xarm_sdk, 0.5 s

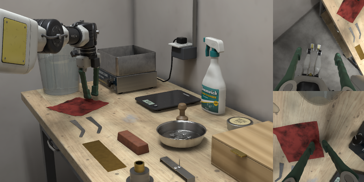R 805 -270 933, 1 0 -100, 96 -28 1, 28. L 433 -28 1208, 0 0 -100, 0 -100 0, 124. Camera -558 -918 1392, 91 30 -29, 31 -95 -3
right.set_servo_cartesian([804.7, -270.4, 933.3, 179.6, 0.2, 73.6])
right.set_gripper_position(192)
left.set_servo_cartesian([432.9, -27.9, 1207.8, -180.0, 0.0, 0.0])
left.set_gripper_position(850)

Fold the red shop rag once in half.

right.set_servo_cartesian([803.4, -269.3, 913.0, 179.9, 0.1, 74.9])
left.set_servo_cartesian([432.9, -27.7, 1207.9, -180.0, 0.0, 0.0])
